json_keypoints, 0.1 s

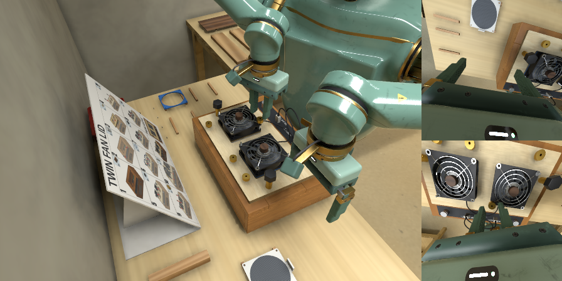R 392 -25 190, 0 0 -100, 5 -100 0, 28. L 514 208 200, 0 0 -100, -33 -94 0, 107. Base. Camera 843 323 660, -44 -55 -71, -74 67 -6
{"right": {"points": [392.0, -25.2, 310.2, 391.0, -0.5, 190.3, 393.5, -48.9, 190.1]}, "left": {"points": [514.0, 207.8, 319.8, 493.2, 148.0, 199.6, 535.7, 267.9, 199.9]}, "base": [0.0, 0.0, 0.000]}

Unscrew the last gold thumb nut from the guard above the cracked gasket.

{"right": {"points": [388.7, -24.6, 294.1, 387.6, 0.0, 174.1, 390.1, -48.4, 174.0]}, "left": {"points": [514.0, 207.5, 319.7, 493.3, 147.7, 199.5, 535.7, 267.7, 199.9]}, "base": [-0.1, 0.0, 0.000]}
